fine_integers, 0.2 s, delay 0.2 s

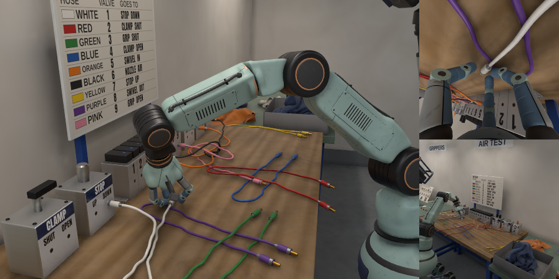R 541 183 23, 10 -46 -88, 99 16 3, 21, tips 0 -34 146, 9 7 146, -9 5 147. Base. Camera 179 999 461, 28 -91 -30, -96 -29 -1
54132,18325,2252,17719,20674,-4014,2096,0,-3414,14627,904,657,14647,-864,529,14655,0,0,0

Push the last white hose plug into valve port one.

53944,18340,1873,17736,20682,-4039,2076,0,-3423,14625,1022,629,14672,-828,521,14639,-1,3,0
